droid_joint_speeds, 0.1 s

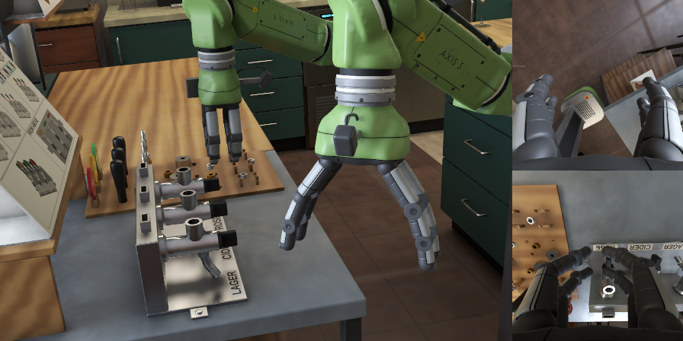R joints -15 2 45 70 117 151 42, 515 -79 126, 3 1 -100, -1 100 1, 15, tips 18 -16 146, 18 14 146, -18 15 146, -18 -16 146. L joints 21 -25 65 85 109 152 -121, 421 360 169, 11 16 -98, 84 -54 0, 126, tips 18 74 147, 18 -74 147, -18 -74 147, -18 74 147. Torso joints 809. Base. Camera 607 924 501, -13 -92 -38, -98 17 -7

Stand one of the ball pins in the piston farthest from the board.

[0.35, 0.31, -0.34, 0.14, 0.47, -0.65, 0.14, 0.85, 0.000, 0.000, 0.000, 0.000, 0.000, 0.000, 0.000, 0.000, 0.000, 0.000, 0.000, 0.000, 0.01, -0.01, -0.01, 0.02, 0.01, -0.01, 0.00, 0.00, 0.000, 0.000, 0.000, 0.000, 0.000, 0.000, 0.000, 0.000, 0.000, 0.000, 0.000, 0.000, 0.003, 0.000, 0.000, 0.00]
